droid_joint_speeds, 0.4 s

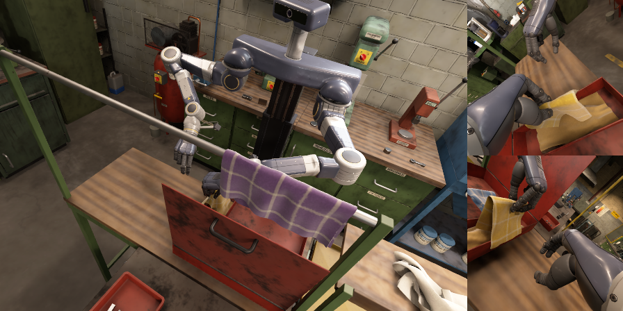R joints 79 87 -117 126 15 -31 70, 444 -206 137, 29 10 -95, 90 32 31, 36, tips 15 21 124, 24 72 126, 6 72 125, -10 41 66, -21 39 60. L joints 18 86 -95 71 116 -54 -48, 508 -51 147, 0 -3 -100, 1 100 -3, 0, tips 14 -37 125, 25 -51 126, 5 -52 126, -10 -43 56, -22 -42 51. Torso joints 622. Base. Camera 1052 180 873, -71 -24 -66, -44 89 15

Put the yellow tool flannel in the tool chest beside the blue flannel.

[0.00, 0.01, 0.01, 0.00, 0.01, 0.00, 0.00, 0.63, 0.000, 0.000, 0.000, 0.000, 0.000, 0.000, 0.000, 0.000, 0.000, 0.000, 0.000, 0.000, 0.000, 0.000, 0.000, 0.07, 0.21, 0.12, 0.06, 0.11, -0.17, 0.08, 1.00, 0.000, 0.000, 0.000, 0.000, 0.000, 0.000, 0.000, 0.000, 0.000, 0.000, 0.000, 0.000, 0.000, 0.000, 0.000, -0.002, 0.000, 0.000, 0.000]
